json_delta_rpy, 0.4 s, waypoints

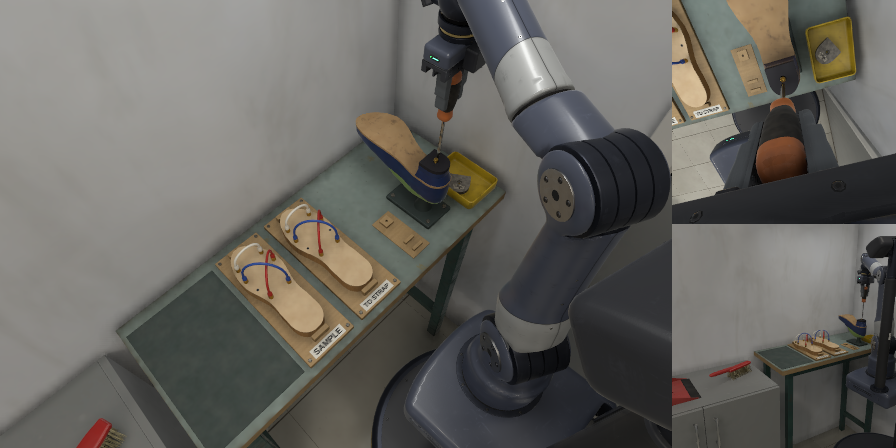R 384 -180 340, 0 0 -100, -1 -100 0, 29. Base. Camera 56 363 884, 43 -35 -83, -70 -71 -7

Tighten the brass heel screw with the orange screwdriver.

{"arm": {"position": {"x": -0.1, "y": 0.5, "z": -2.7}, "grip": 0.00}}
